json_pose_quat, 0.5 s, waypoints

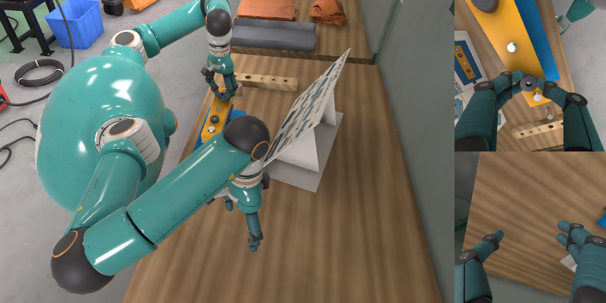R 285 -464 213, 0 -1 -100, -11 99 -1, 86, tips 0 -52 145, 12 51 147, -12 51 147. L 348 41 175, 1 -1 -100, -63 78 -1, 18, tips 0 17 145, 12 -17 146, -12 -18 147. Base. Camera 178 -807 784, 15 69 -71, 97 -23 -1
{"right": {"position": [0.285, -0.464, 0.213], "rotation": [0.000, -0.056, 0.998, -0.006], "gripper": 0.086, "thumb": [0.000, -0.052, 0.145], "index": [0.012, 0.051, 0.147], "middle": [-0.012, 0.051, 0.147]}, "left": {"position": [0.348, 0.041, 0.175], "rotation": [0.001, -0.334, 0.943, -0.006], "gripper": 0.018, "thumb": [0.000, 0.017, 0.145], "index": [0.012, -0.017, 0.146], "middle": [-0.012, -0.018, 0.147]}, "base": [0.000, 0.000, 0.000]}

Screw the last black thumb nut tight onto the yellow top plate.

{"right": {"gripper": 0.087}, "left": {"position": [0.350, 0.042, 0.174], "rotation": [-0.001, -0.144, 0.989, -0.006], "gripper": 0.003, "thumb": [0.000, -0.003, 0.136], "index": [0.012, -0.002, 0.141], "middle": [-0.012, -0.003, 0.140]}}
